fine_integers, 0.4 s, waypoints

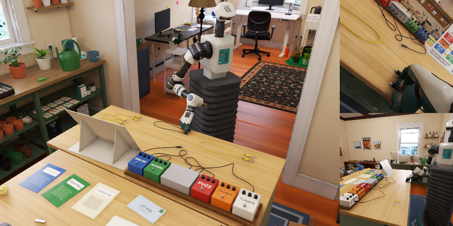R 244 -367 -4, 0 0 -100, 61 -79 0, 8, tips 18 31 107, 18 63 108, 6 44 74, -10 40 66, -21 39 60. Base. Camera 1711 -1174 1051, -80 37 -48, 42 91 0
24354,-36654,-432,-29740,-10104,-58,755,1772,3059,10662,1810,6265,10751,622,4363,7409,-993,4018,6581,-2086,3917,5971,0,0,0

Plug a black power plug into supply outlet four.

24299,-36693,-619,-29731,-10100,-26,36,1772,3558,10663,1909,5466,10799,615,4379,7465,-994,4063,6589,-2065,3919,5985,0,-13,0
